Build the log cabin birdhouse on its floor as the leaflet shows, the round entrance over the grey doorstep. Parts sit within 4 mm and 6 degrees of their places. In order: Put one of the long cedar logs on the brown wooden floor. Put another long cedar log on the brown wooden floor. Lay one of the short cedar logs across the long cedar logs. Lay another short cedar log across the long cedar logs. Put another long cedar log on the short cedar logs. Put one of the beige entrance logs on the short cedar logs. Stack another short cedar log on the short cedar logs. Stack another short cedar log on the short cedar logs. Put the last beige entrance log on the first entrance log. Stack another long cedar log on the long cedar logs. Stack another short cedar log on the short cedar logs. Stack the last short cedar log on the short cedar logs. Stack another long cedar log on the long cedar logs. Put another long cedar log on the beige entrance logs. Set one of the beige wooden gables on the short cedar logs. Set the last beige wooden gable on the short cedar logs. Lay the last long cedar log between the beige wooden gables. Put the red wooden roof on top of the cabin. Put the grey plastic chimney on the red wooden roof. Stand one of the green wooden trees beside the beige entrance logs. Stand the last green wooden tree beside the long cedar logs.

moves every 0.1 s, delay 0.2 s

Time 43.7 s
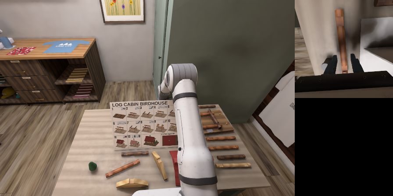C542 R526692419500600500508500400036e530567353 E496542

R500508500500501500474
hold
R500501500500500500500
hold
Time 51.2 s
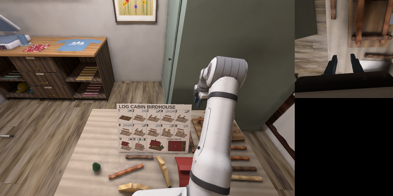C542 R582662416499600500512500401036e558555341 E496542

R437494494499501503500
R437494495500502503500
R437494495500502504500
R437494495500501504500
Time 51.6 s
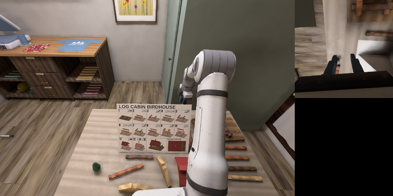C542 R555660414495600499510500401036e546549339 E496542

R437494495499501504500
R437493495499502504500
R437494494500502504500
R437494493500501504500
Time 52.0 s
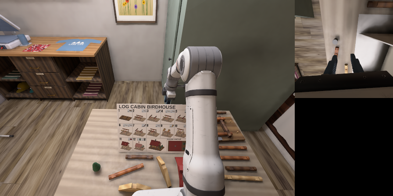C542 R529657413490600499508500400036e534545337 E496542

R436494494500501504500
R436493494500502503500
R436494494500502503500
R438493495500501503500
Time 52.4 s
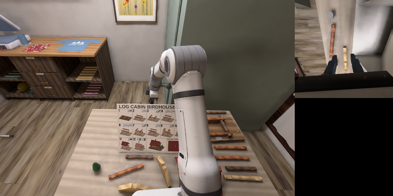C542 R502655410485599499506500400036e523544335 E496542

R440493496499501503500
R447495497499501503500
R457499498
R472505499501500502500
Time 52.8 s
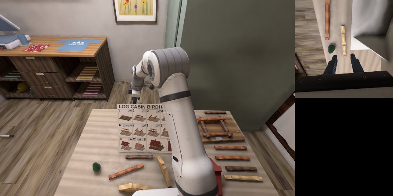C542 R476652409482598499503500400036e512546333 E496542

R485514499
R494530500
R497546501
R499556501
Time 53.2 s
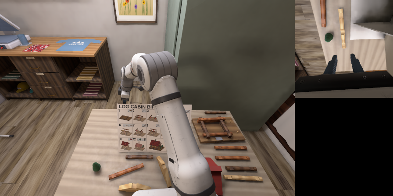C542 R463654408480598500503500400036e506549334 E496542

R499557501
R500551500500501501500
R499543500
R500530500500500500500
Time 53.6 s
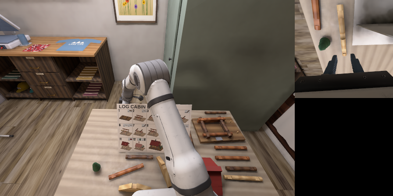C542 R462675408480598499503500400036e502560342 E496542

R500517500
R501506500
R501502499
hold
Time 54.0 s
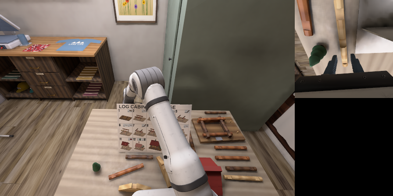C542 R461689409479598499503500400036e500568347 E496542

hold
R502504500
R504509500500501500500
R503513500
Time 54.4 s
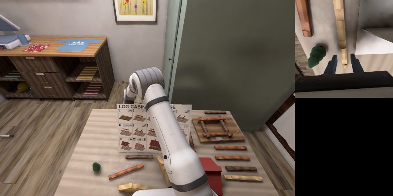C542 R462690408479598499503500400036e500568347 E496542

R501513500
R500512499
R500509499500500500474
R500504500
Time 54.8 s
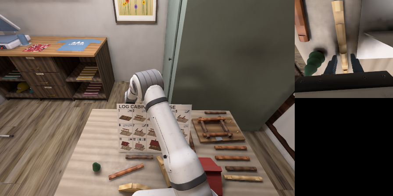C542 R463695408479598499502500400036e500571348 E496542

hold
hold
hold
hold
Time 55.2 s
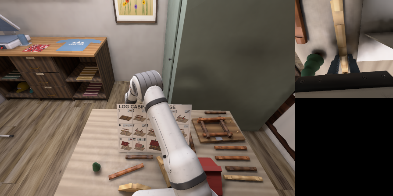C542 R463697408479598499502500400020e500572349 E496542

R500498500
R500492500
R502485500
R515482503
R530483507
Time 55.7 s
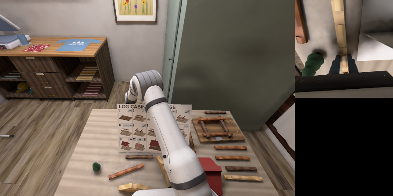C542 R463696408479598499502500400019e500571349 E496542

R546486512
R556489516
R561492517
R562492516500499500500
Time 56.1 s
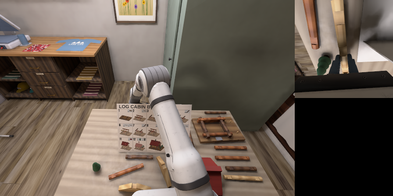C542 R474689411479598500502500400019e507566348 E496542

R562492515
R563491514
R563491513500500499500
R562492513
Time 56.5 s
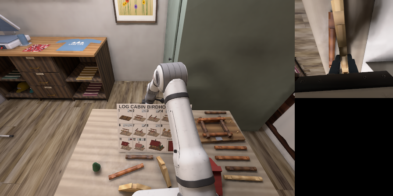C542 R500685418478598499502500400019e522564351 E496542

R561493509
R560493504
R558492497
R556493491500499500500
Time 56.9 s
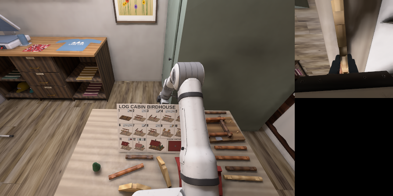C542 R526682423479598499503500400019e536565352 E496542

R554495484
R553496477
R552497468500500499500
R552498462
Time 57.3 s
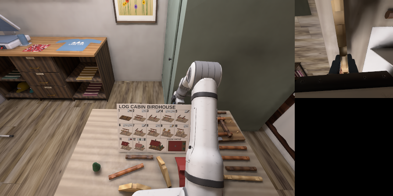C542 R550680419479598499503500400019e549563349 E496542

R551497460
R550496459
R549497459
R549498459499499500500
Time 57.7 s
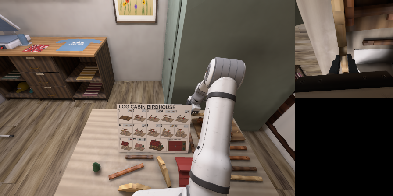C542 R571678404479598500503501400019e561556341 E496542

R548498460
R546498461
R540500466
R532503473
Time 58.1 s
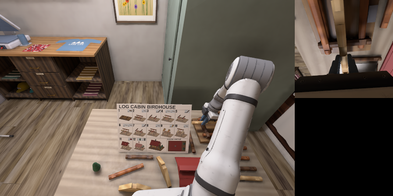C542 R592678387479598499504500400019e572552332 E496542

R522506483
R512507490
R505505496
hold
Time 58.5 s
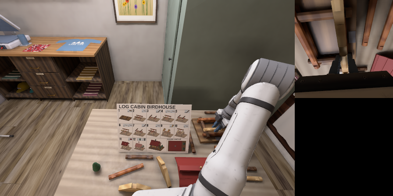C542 R605679375479598499504500400019e580552327 E496542

hold
hold
R500505501
R499511502
R499513502
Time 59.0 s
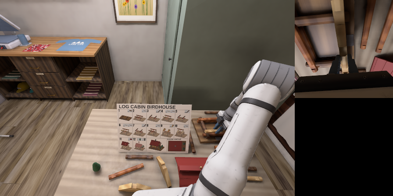C542 R607680374479598499504500400019e581552327 E496542

R499510502
R500507500
R500505500
hold
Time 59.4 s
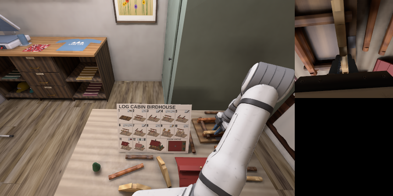C542 R606684375479598499504500400019e583555329 E496542

hold
hold
R500500500501500500515
R500500500501500500509
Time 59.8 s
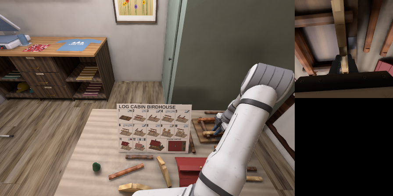C542 R606686375479598499504500400019e583556329 E496542

hold
hold
R500495500500500500508
R500488499
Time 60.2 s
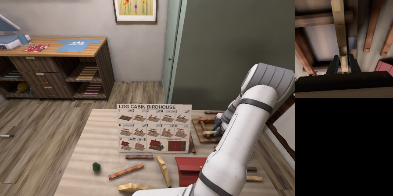C542 R606686375479598500504500400028e583556329 E496542

R502482504500500499500
R506480513500500498500
R512483527500501497500
R518489539500501496500
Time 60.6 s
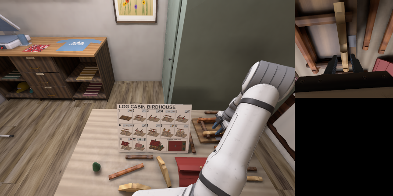C542 R607681377480598500504501400036e582554328 E496542

R521496548500501495500
R522501553500502495500
R523505555500502494500
R523508556501502493500
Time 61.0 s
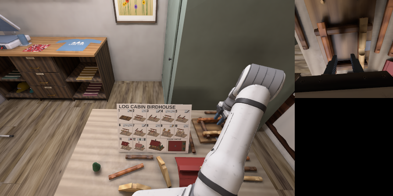C542 R615677393486599500503500400036e581558333 E496542

R522511554501502493500
R522514550501502494500
R519518542500501495500
R515521532500501496500
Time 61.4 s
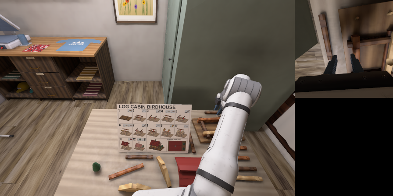C542 R624680416495600500500500400036e583577344 E496542

R508520520501501497500
R505516509
R503510503501500499500
hold
